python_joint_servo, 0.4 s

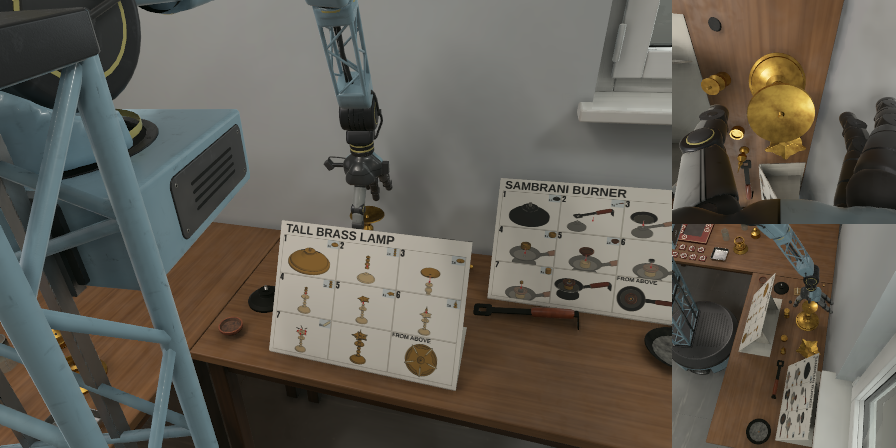R joints 12 78 5 72 -12 26 6, 836 -117 176, 8 -1 -100, 99 -11 8, 152, tips 0 -89 177, 30 119 161, 0 90 178, -30 121 160. Torso joints 870. Camera -279 -336 805, 83 23 -50, 22 -97 -7
arm.servo_j([0.205, 1.364, 0.093, 1.262, -0.213, 0.448, 0.106])
arm.gripper.move(0.152)
arm.move_thumb(0.000, -0.089, 0.177)
arm.move_index(0.030, 0.119, 0.161)
arm.move_middle(0.000, 0.090, 0.178)
arm.move_ring(-0.030, 0.121, 0.160)
torso.move(0.870)

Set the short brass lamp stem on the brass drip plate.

arm.servo_j([0.201, 1.357, 0.089, 1.259, -0.208, 0.470, 0.113])
arm.gripper.move(0.145)
arm.move_thumb(0.000, -0.084, 0.176)
arm.move_index(0.030, 0.125, 0.157)
arm.move_middle(0.000, 0.082, 0.178)
arm.move_ring(-0.030, 0.125, 0.157)
